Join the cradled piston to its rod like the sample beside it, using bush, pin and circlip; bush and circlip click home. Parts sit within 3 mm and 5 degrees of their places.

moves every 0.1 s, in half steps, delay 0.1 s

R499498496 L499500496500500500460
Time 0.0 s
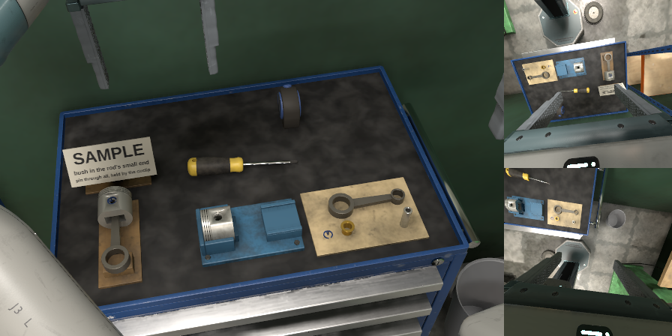C551 R581623365499600500599501515128e654595367 L463622390500600500401500484128e418593328

L501502496500500500460
R498500498 L505506497500498500460e507496504
L520518494500496500460e509486498
L537536491500490500465e512476492
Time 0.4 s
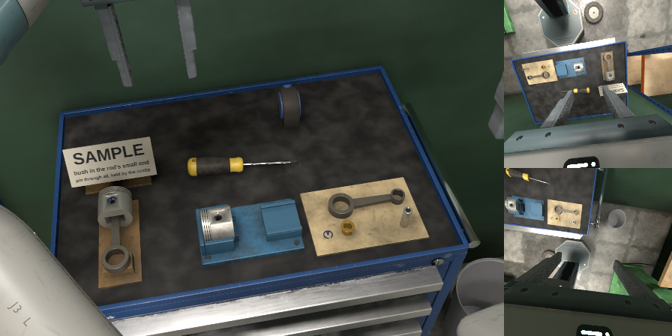C551 R580623365499600500599501516128e654595367 L464623390500600499401499483047e418592328

L562560488500484500500e519466490
L585582485500478498500e524472501
L601598485500474498500e529486518
L610608482500472498500e533502538
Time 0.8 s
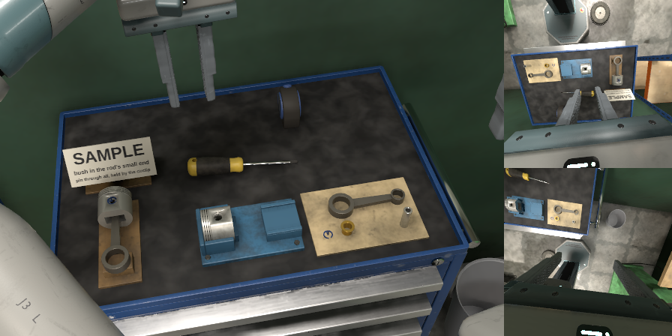C551 R581623365499600500599501516128e655595367 L477635388499600499404499472036e421587326

L614614483500470498500
L616616482500470498500
L618616482500470498500
L619614480500470498500
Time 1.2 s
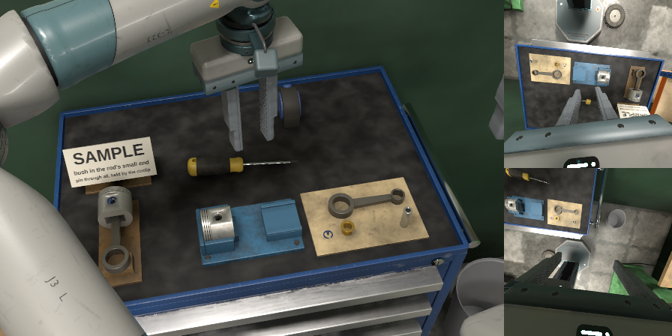C551 R581623365499600500599501516128e654595367 L497655386499600499410499456036e429588335

L618614482501470496500
L616612482503472496500
L606610484501476496500
L593602485500482498500
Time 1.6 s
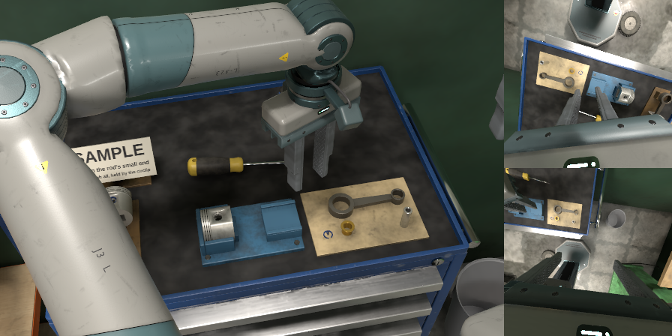C551 R581623365499600500599501516128e654595367 L517674383499600500419499442036e441592346

L578590488500488498500e570532556
L562578489500492498500
L543558491
L526536493
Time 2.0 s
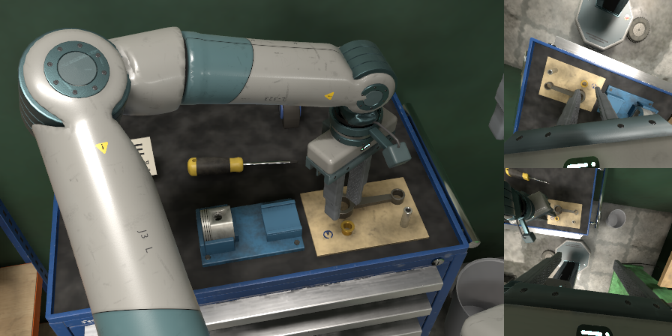C551 R581623365499600500599501516128e654595367 L528688382499600499423499437036e451596354

L511518496
hold
L500502498
hold
